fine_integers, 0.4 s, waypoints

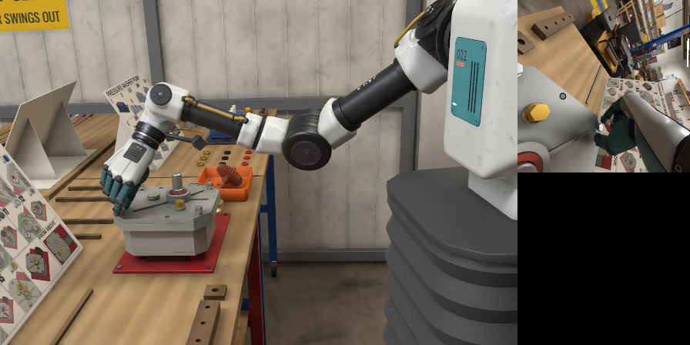R 613 -379 1019, 38 -15 -91, 36 93 -1, 11, tips 14 29 124, 15 66 125, 6 44 74, -10 40 66, -21 39 60. Base. Camera 421 696 1442, -8 -94 -32, -99 10 -4
61332,-37940,101888,4958,26793,-1144,1092,1447,2894,12420,1486,6597,12516,623,4375,7398,-966,4015,6582,-2092,3871,5971,0,0,0

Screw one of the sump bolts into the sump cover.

61232,-37986,101974,5119,26872,-1114,546,1546,3294,12420,1586,6197,12516,607,4411,7372,-970,3943,6573,-2066,3862,5976,5,14,-1
